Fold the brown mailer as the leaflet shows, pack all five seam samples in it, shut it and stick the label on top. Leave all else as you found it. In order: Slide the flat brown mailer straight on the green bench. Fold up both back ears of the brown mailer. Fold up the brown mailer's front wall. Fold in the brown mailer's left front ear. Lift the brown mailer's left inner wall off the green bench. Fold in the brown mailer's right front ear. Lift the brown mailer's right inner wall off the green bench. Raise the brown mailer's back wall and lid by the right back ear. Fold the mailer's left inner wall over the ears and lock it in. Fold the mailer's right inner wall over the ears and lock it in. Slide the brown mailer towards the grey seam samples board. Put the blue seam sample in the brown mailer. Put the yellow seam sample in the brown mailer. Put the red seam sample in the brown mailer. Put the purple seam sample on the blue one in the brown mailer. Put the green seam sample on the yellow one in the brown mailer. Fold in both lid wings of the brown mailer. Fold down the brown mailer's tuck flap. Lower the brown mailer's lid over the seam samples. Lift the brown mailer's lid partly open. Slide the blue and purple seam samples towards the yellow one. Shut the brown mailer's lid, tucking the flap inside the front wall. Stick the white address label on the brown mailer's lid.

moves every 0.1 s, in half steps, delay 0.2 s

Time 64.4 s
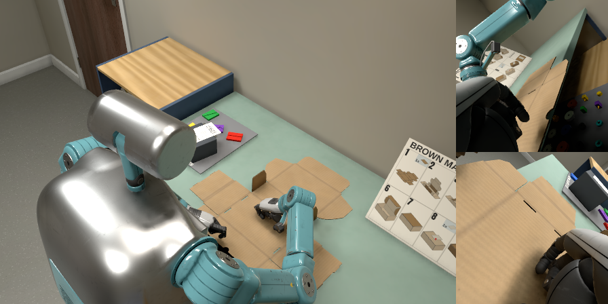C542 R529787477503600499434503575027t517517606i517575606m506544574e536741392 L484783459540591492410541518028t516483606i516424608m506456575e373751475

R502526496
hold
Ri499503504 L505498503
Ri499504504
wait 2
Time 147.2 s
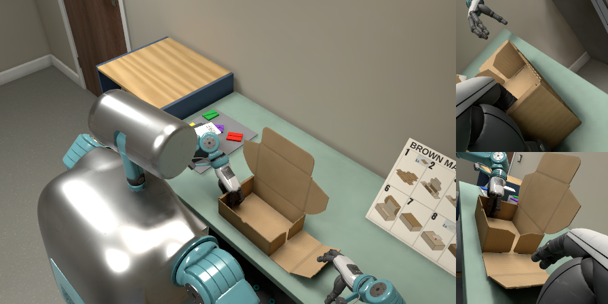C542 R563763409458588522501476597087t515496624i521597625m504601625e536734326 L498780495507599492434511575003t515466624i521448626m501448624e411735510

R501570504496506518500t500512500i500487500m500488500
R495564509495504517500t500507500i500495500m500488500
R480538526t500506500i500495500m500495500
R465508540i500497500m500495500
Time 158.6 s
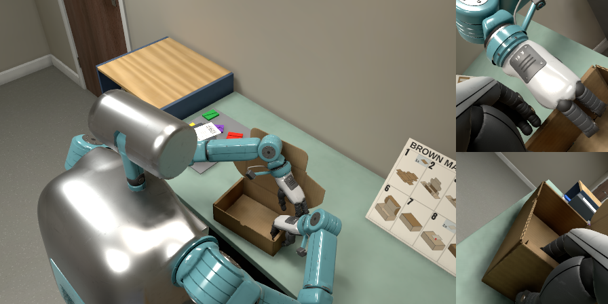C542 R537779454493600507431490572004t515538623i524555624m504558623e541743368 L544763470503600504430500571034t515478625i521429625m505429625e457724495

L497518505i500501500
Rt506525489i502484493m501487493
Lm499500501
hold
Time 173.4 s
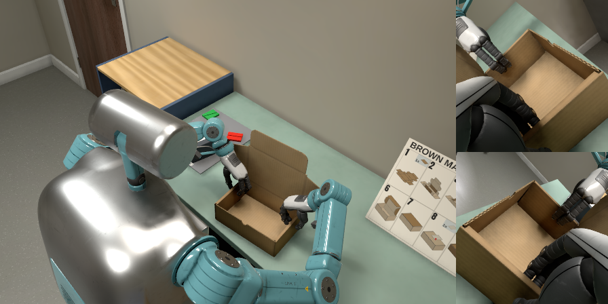C542 R546771464500600500423500563023t515528624i521566625m504566625e546733385 L502771501500600500423500564024t515472624i521434625m504433625e415730514

hold
Rt500503500i500497500m500497500 Lt500498500i500502500m500503500
Rt500505500i500495500m500495500 Lt500496500i500505500m500505500
Rt500505500i500495500m500495500 Lt500496500m500505500
Rt500504500i500495500m500495500 Lt500496500i500505500m500505500
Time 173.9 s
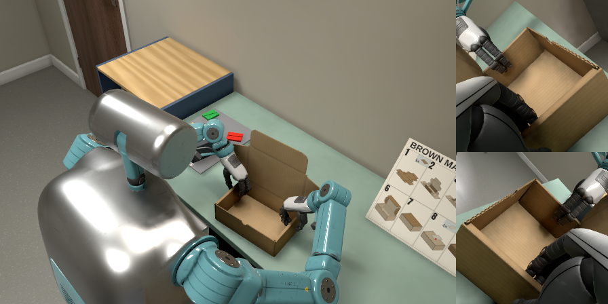C542 R546771464500600500423500564019t515530624i521564625m504564625e546733385 L502771501500600500423500564020t515471624i521435625m504436625e415730514

Rt500504500i500495500m500495500 Lt500497500i500505500m500505500
Rt500504500i500494500m500495500 Lt500497500i500505500m500505500
Rt500504500i500494500m500495500 Lt500496500i500505500m500505500
Rt500502500m500499500 Lt500496500m500501500
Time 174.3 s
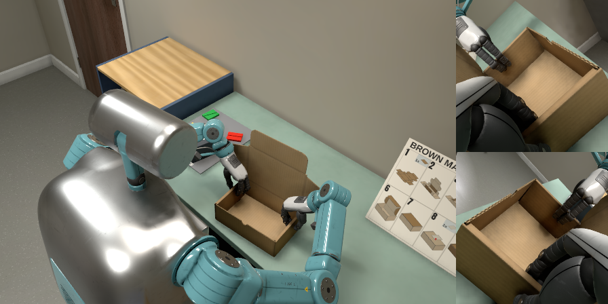C542 R546771464500600500423500564009t515535624i521558626m504558626e546733385 L502771501500600500423500564010t515467624i521441626m504442626e415730514

Rt501512496i500492497m500496498 Lt500496500i500500499
Rt503525489i499484492m500492495 L498502501t500494498i500506498m500504498
Rt504534482i498478488m501488493 Lt502481492i499514494m501509496
Rt504532483 Lt504470486i498523490m501513494
Rt504532484i498477489m501487494 Lt504468484i498523489m501513494
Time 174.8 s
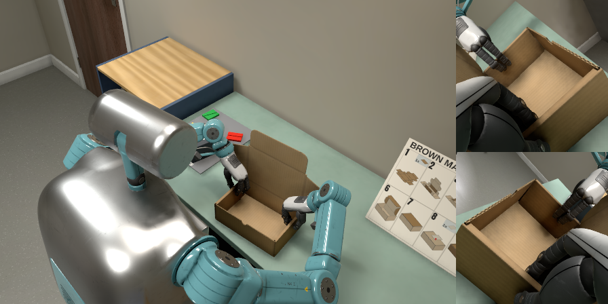C542 R546771464500600500423500564004t516537624i521556625m504557625e546733385 L502771501500600500423500564006t515464624i521443625m504443626e415730514

Li498523489
hold
hold
Lt504468484
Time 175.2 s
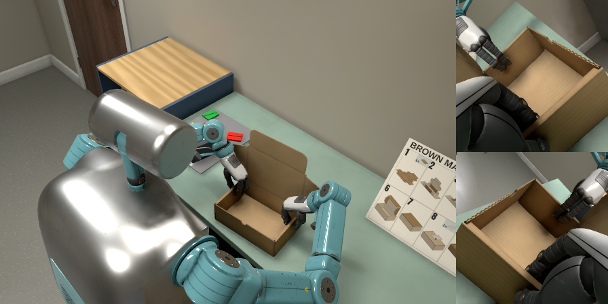C542 R546771464500600500423500564003t516538624i521556625m505556625e546733385 L502771501500600500423500564003t516463624i521445625m505444625e415730514

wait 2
R499494496500504500500 L503494500500502500500
R497490490500508500500 L508490501500508500500
R496490478500516500500 L517488502500516500500
R495494471498520501500 L521492501500520500500
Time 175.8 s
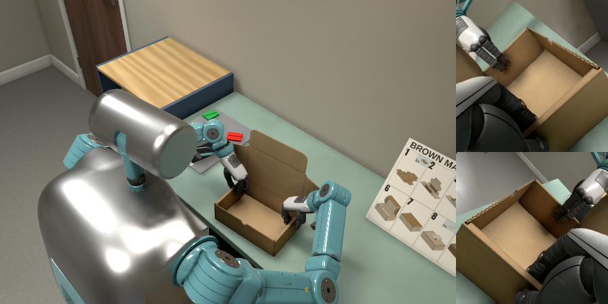C542 R546770464500600500424500565003t516538624i521556625m505556625e547734383 L502771501500600500424500565003t515463624i520445625m505444625e416729514

R497496480498514501500 L516496500500514500500
R498500494500506500500
hold
R500500500
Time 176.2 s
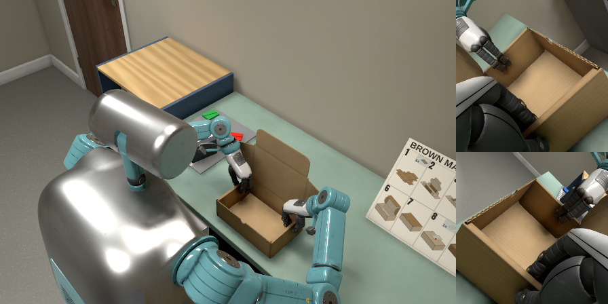C542 R545769459500600500431500573003t516538624i521556625m505556625e547736377 L506769501500600500431500573003t516463624i520445625m505444625e421728514

hold
hold
hold
R502500499
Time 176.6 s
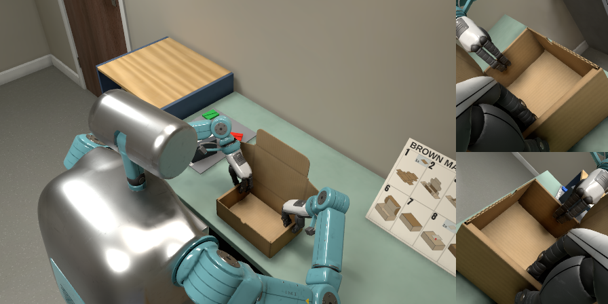C542 R545769459500600500431500573003t516538624i521556625m505556625e547736377 L505769501500600500431500573003t515463624i520445625m505444625e421728514

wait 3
B503503500
B510512500
B520524501
R499500506 B529534501
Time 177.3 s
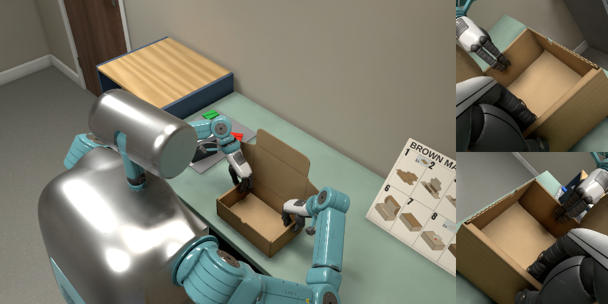C542 R545769461500600501431499573003t516538624i521556625m505556625e547736380 L505769503500600500431500573003t516463624i520445625m505444625e421728517

B534538501
B533538501
B528533501
B520524501
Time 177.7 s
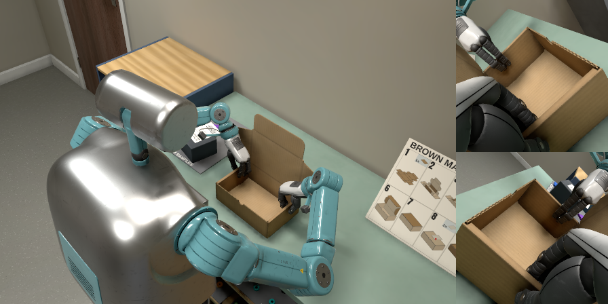C542 R544769484500600500431500573003t516538624i521556625m505556625e546736402 L504769526500600500431500572003t516463624i520445625m505444625e420728538

B510511500
hold
hold
hold
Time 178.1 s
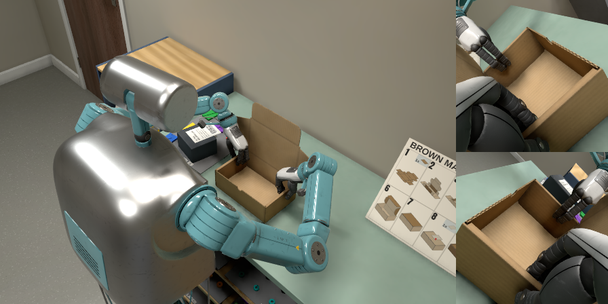C542 R543769493500600500431500572003t516538624i521556625m505556625e545736411 L504769535500600500431500572003t515463624i520445625m505444625e419728547

hold
hold
hold
R502504499 L502504499
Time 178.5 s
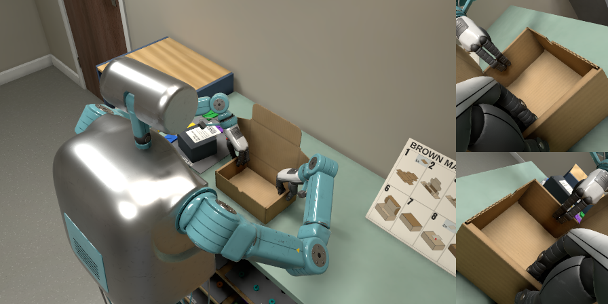C542 R543769492500600500431500572003t516538624i521556625m505556625e545736410 L504769534500600500431500572003t515463624i520445625m505444625e419728546

R503510500 L503508500
R503514500 L503510500
R503512500 L503508500
hold
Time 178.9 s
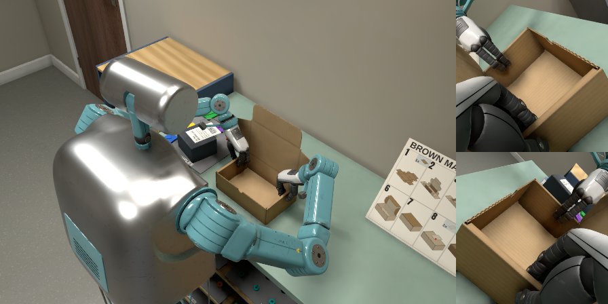C542 R544770492500600500431500572003t516538624i521556625m505556625e545736410 L504771534500600500431500572003t515463624i520445625m505444625e420729546

hold
L502500499
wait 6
Rt502517493i499488495m500494497 Lt502483493i500511495m500507497
Rt500501500i500499500m500499500 Lt500499500i500501500m500501500
Rt500499500i500501500m500501500 Lt500501500i500499500m500499500
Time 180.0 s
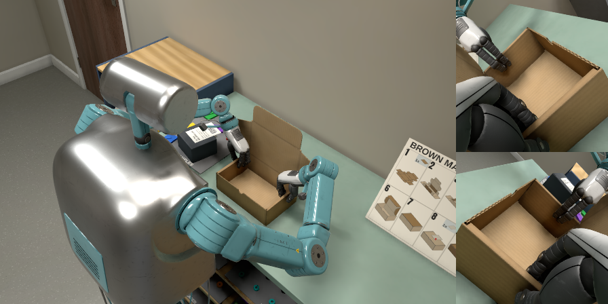C542 R544771492500600500431500573004t516537624i520556625m505556625e545736410 L504771534500600500431500572004t516463624i521445625m505444625e420729546

Rt500499500i500502500m500502500 Lt500501500i499498500m500498500
Rt500499500i500502500m500502500 Lt500501499i500498499m500498499
Rt500498500i500502500m500503500 Lt500502500i500497500m500497500
R500502500t500491500i500509500m500508500 Lt500508500i500492500m500491500
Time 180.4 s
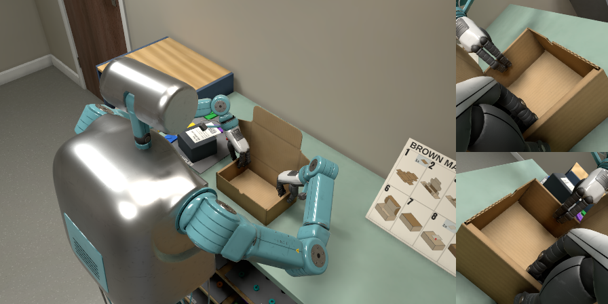C542 R544771492500600500431500573009t515535624i520558626m505559625e545736410 L504771534500600500431500572009t515466624i520442625m505442626e420729546

Rt500486500i500514500m500513500 Lt500513500i500487500m500487500
Rt500483500i500517500m500516500 Lt500516500i500483500m500485500
Rt500482500i500517500m500517500 Lt500517500i500482500m499483500
Rt500482500i501517500m499518500 Lt500518500i500482500m499482500
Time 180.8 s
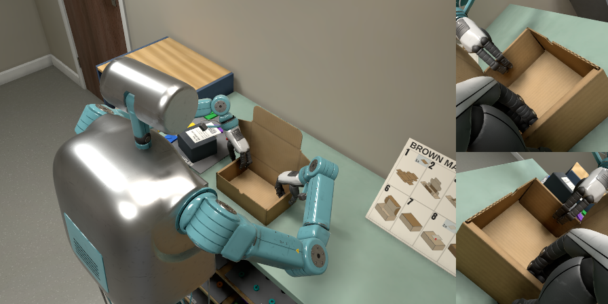C542 R544771492500600500431500573034t515522624i521571626m505571625e545736410 L504771534500600500431500572033t515478624i521430625m505430625e420729546

Ri501513500 Li500487500m499486500
hold
hold
hold
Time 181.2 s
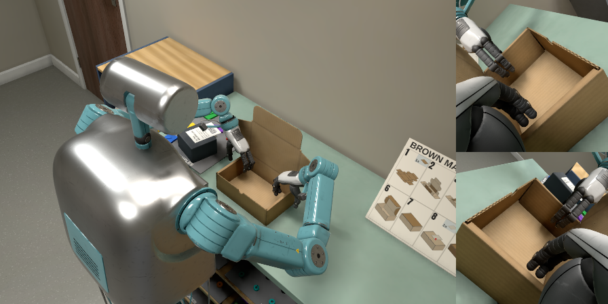C542 R544771492500600500431500573068t515505624i521589626m504589625e545736410 L504771534500600500431500572068t515495624i521412625m504412626e420729546

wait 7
R500498500
L502498499
R500476500 L500476500
R502442499 L500440500
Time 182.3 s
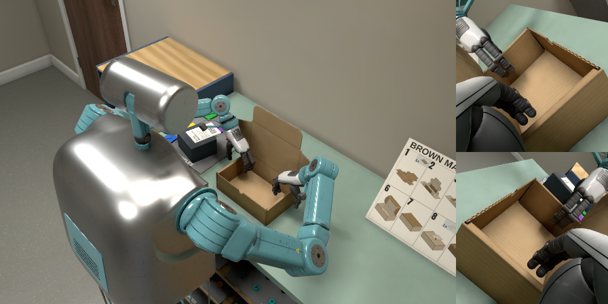C542 R544771492500600500431500573070t515505624i521589626m504589625e545736410 L505771534500600500431500572070t515496624i521411625m504411626e420729546

R505428491501506502500 L491428505499494498500
R510442474504518502500 L474442512498482497500
R515462461505528504500 L461462518496472495500
R519474452508532504500 L453474521497468492500
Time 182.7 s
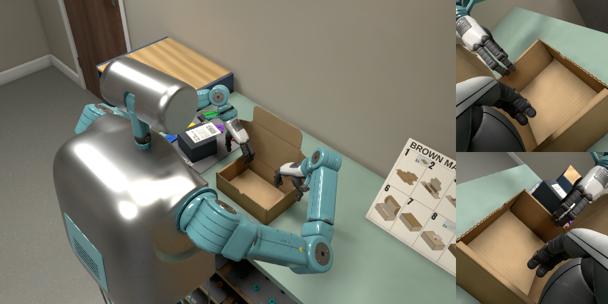C542 R545759490500600502436498577070t515505624i521589626m504589625e548733408 L502759535501600499427501568070t515496624i521411625m504411626e417725549

R522480450509536505500 L450480524495464491500
R522482447509536505500 L448480525494464492500
R522480447509536505500 L448480525494464492500
R522480447508536507500 L448482525494464492500
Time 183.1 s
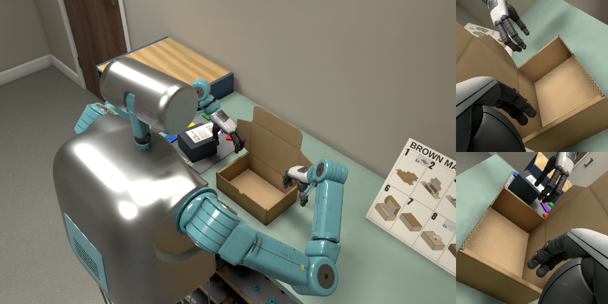C542 R550754479498600509458491590070t515505624i521589626m504589625e548735391 L492753540508600497412508547070t515496624i521411625m504411626e399724550

R517486459505528504500 L461486518495472494500
R508494481503514500500 L482492509498486497500
hold
hold
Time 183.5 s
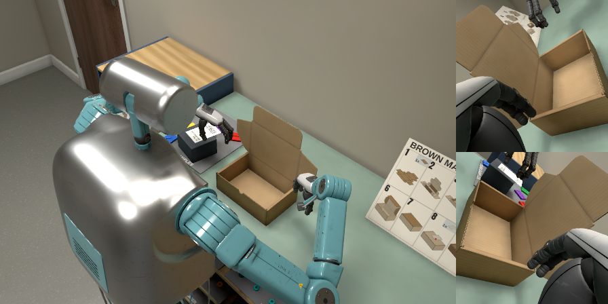C542 R553750471497599514477486596070t515505624i521589626m504589625e546734379 L484750543513599496405514528070t515496624i521411625m504411626e386720549

R500500500
hold
hold
R499500498 L498502501
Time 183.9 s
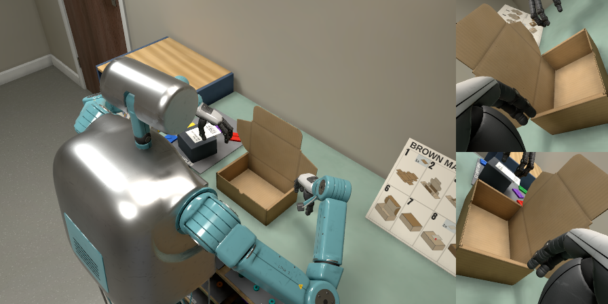C542 R553750471497599514477486596070t515505624i521589626m504589625e546734379 L484750544513599496405514528070t515496624i521411625m504411626e386720549

hold
hold
hold
L476504511498484501500t500502500i500498500m500498500
L450506524500470503500t500507500i500492500m500493500
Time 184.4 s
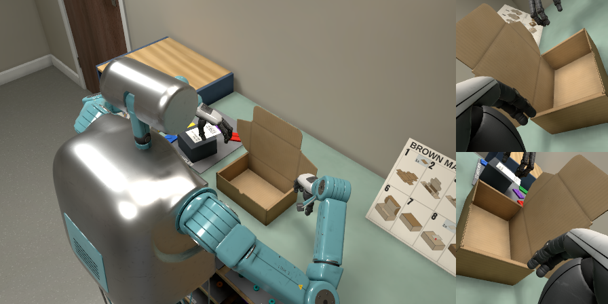C542 R553750471497599514477486596070t515505624i521589626m504589625e546734379 L484750544513599496405514528070t515496624i521411625m504411626e386720549

L439506529498464504500t500512500i500489500m500488499
R498500501 L441506528498464504500i500490500m500490500
L444508529499464506500
L442508530499464506500i500499500
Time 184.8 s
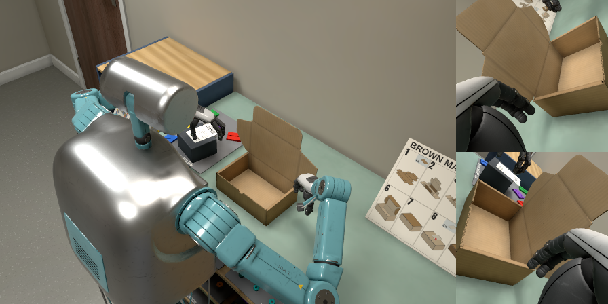C542 R553750471497599514477486596070t515505624i521589626m504589625e546734379 L474751549512599498401512507088t515505624i521401625m504402625e372712547

L441506528498462504500
L441506528498462504500
L444506529499464506500
L444506529498464504500
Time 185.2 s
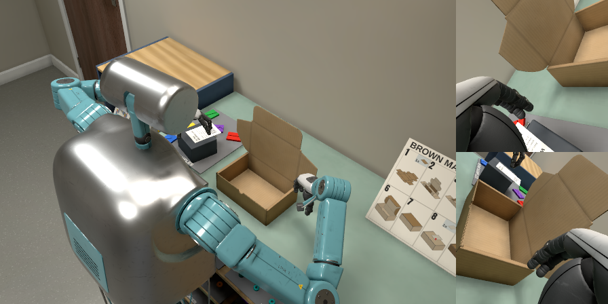C542 R553750471497599514477486596070t515505624i521589626m504589625e546734379 L461753555509600500403509479094t515508624i521399625m504399626e360697544

L441506528498464504500
L441506528498464504500
L442506530498464504500
L442506530499462506500
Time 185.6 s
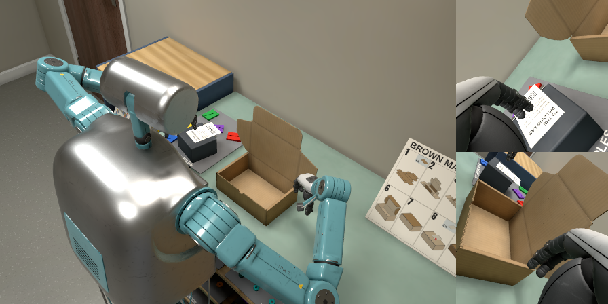C542 R553750471497599514477486596070t515505624i521589626m504589625e546734379 L448754561506600501411505454094t515508624i521399625m504399626e357678541

L442508530499462506500
L445510530498464504500
L461520531500472503500
L478530530500480503500
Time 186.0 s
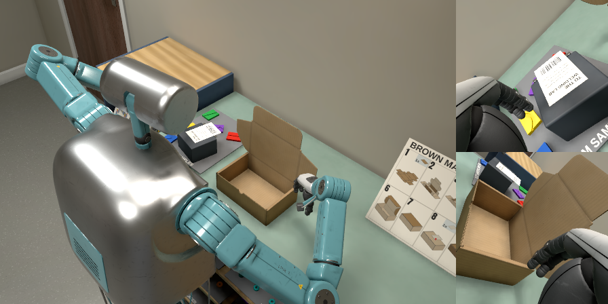C542 R553750471497599514477486596070t515505624i521589626m504589625e546734379 L436756568502600501427502431094t515508624i521399625m504399626e355670538

L492524519500488503500
hold
hold
hold
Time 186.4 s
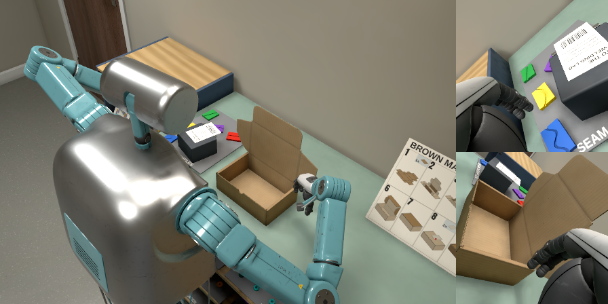C542 R553750471497599514477486596070t515505624i521589626m504589625e546734379 L431761573500600500437500422094t515508624i521399625m504399626e355674539

L508526514
L512552526
L513564530500498500500
L514560527
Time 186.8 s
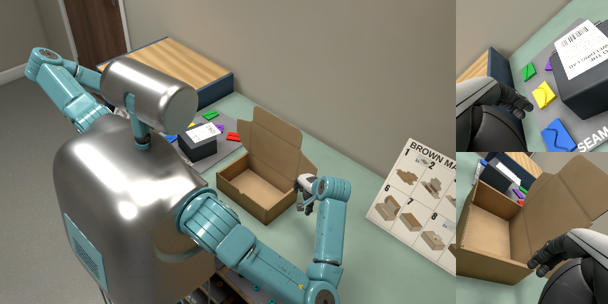C542 R553750471497599514477486596070t515505624i521589626m504589625e546734379 L432764574500600501437501422094t515508624i521399625m504399626e356680541

L511550517
L505542506
L500538503
L500532500
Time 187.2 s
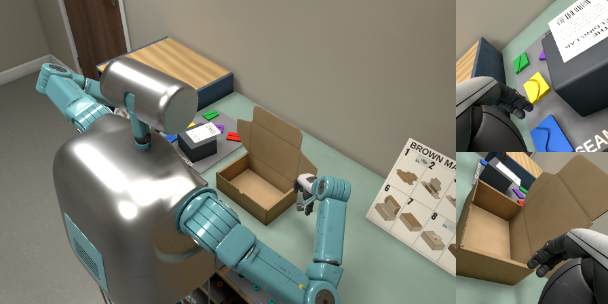C542 R553750471497599514477486596070t515505624i521589626m504589625e546734379 L435776579500600500438500422094t515508624i521399625m504399626e358693543

L500520500
hold
hold
L499506498m501499500
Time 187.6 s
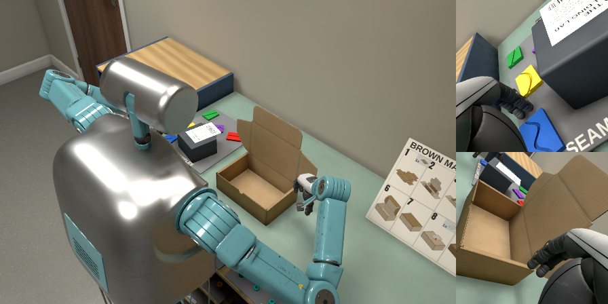C542 R553750471497599514477486596070t515505624i521589626m504589625e546734379 L435781580501600502438502422094t515508624i521399625m504399625e359696543

Lt500496500i500503500m501503500
Lt500494500i500505500m500505500
Lt500494500i500505500m500506500
Lt500494500i500504500
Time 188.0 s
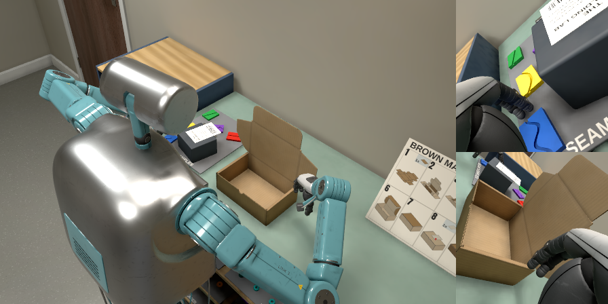C542 R553750471497599514477486596070t515505624i521589626m504589625e546734379 L435781580501600502438502422091t515506624i521401626m504399625e359696543

Lt500494500i500505500m500506501
Lt500494500m500507501
Lt500494500i500504500
Lt500494500i500505500
